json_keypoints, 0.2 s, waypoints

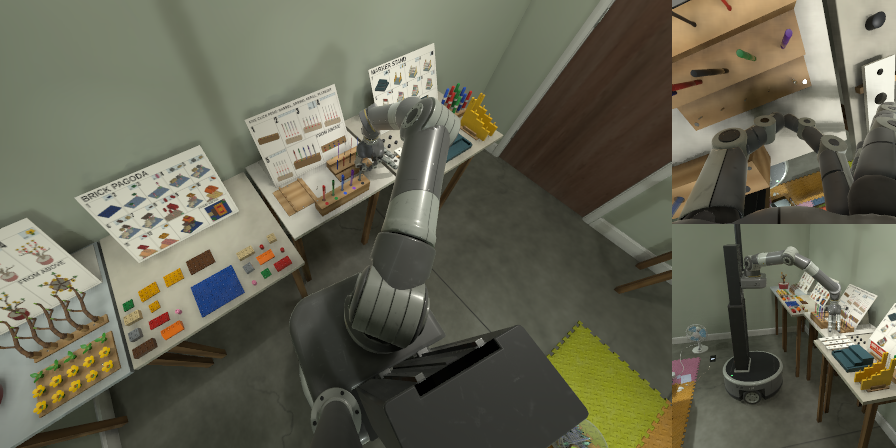R 674 -348 820, 5 -9 -100, -24 -97 7, 0, tips 0 -11 176, 30 121 161, 0 8 178, -30 117 163. Base. Head -25 60. Camera 1 128 1708, 45 -21 -87, -42 -91 0
{"arm": {"points": [668.3, -337.5, 938.9, 676.4, -338.3, 818.8, 671.7, -357.7, 820.3], "thumb": [0.0, -10.6, 175.7], "index": [30.3, 120.5, 160.8], "middle": [0.0, 7.9, 178.0], "ring": [-30.3, 117.4, 163.2]}, "base": [0.0, 0.0, 0.000], "head": [-0.436, 1.045]}

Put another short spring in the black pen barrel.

{"arm": {"points": [668.3, -337.7, 932.8, 676.4, -338.4, 812.6, 671.6, -357.8, 814.1], "thumb": [0.0, -9.5, 175.4], "index": [30.3, 119.9, 160.7], "middle": [0.0, 6.1, 177.4], "ring": [-30.3, 117.3, 163.3]}}
